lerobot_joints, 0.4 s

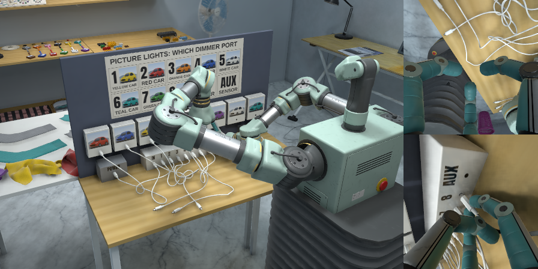R joints 96 0 -122 92 -163 75 109, 628 71 35, 76 10 -64, -64 25 -73, 19, tips 0 29 103, 7 2 147, -15 6 151. L joints 124 55 -105 113 -107 116 18, 421 286 227, 0 0 -100, 100 0 0, 28, tips 0 23 133, 19 -11 133, -18 -11 132. Torso joints 285. Base. Camera -650 927 924, 76 -46 -47, -51 -86 0
{"right_j1.pos": 96.0, "right_j2.pos": 0.1, "right_j3.pos": -121.9, "right_j4.pos": 91.6, "right_j5.pos": -163.2, "right_j6.pos": 74.7, "right_j7.pos": 109.3, "right_grip.pos": 14, "right_thumb_x.pos": 0.0, "right_thumb_y.pos": 28.6, "right_thumb_z.pos": 102.6, "right_index_x.pos": 7.3, "right_index_y.pos": 2.1, "right_index_z.pos": 146.8, "right_middle_x.pos": -15.4, "right_middle_y.pos": 6.1, "right_middle_z.pos": 150.9, "left_j1.pos": 123.7, "left_j2.pos": 54.6, "left_j3.pos": -105.2, "left_j4.pos": 112.9, "left_j5.pos": -106.6, "left_j6.pos": 116.1, "left_j7.pos": 17.8, "left_grip.pos": 20, "left_thumb_x.pos": 0.0, "left_thumb_y.pos": 22.5, "left_thumb_z.pos": 133.0, "left_index_x.pos": 18.7, "left_index_y.pos": -10.8, "left_index_z.pos": 132.6, "left_middle_x.pos": -18.4, "left_middle_y.pos": -11.2, "left_middle_z.pos": 132.3, "t1.pos": 285.3, "forward.pos": 0.0, "left.pos": 0.0, "turn_left.pos": 0.0}

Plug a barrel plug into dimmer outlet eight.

{"right_j1.pos": 95.7, "right_j2.pos": 0.3, "right_j3.pos": -121.6, "right_j4.pos": 90.0, "right_j5.pos": -162.6, "right_j6.pos": 73.5, "right_j7.pos": 108.5, "right_grip.pos": 3, "right_thumb_x.pos": 0.0, "right_thumb_y.pos": 28.6, "right_thumb_z.pos": 101.9, "right_index_x.pos": -1.3, "right_index_y.pos": 1.5, "right_index_z.pos": 143.0, "right_middle_x.pos": -6.5, "right_middle_y.pos": 4.1, "right_middle_z.pos": 148.3, "left_j1.pos": 123.6, "left_j2.pos": 54.6, "left_j3.pos": -105.2, "left_j4.pos": 112.8, "left_j5.pos": -106.6, "left_j6.pos": 116.1, "left_j7.pos": 17.8, "left_grip.pos": 20, "left_thumb_x.pos": 0.0, "left_thumb_y.pos": 22.5, "left_thumb_z.pos": 133.0, "left_index_x.pos": 18.9, "left_index_y.pos": -10.9, "left_index_z.pos": 132.7, "left_middle_x.pos": -18.7, "left_middle_y.pos": -11.3, "left_middle_z.pos": 132.4, "t1.pos": 285.3, "forward.pos": 0.0, "left.pos": 0.0, "turn_left.pos": 0.0}
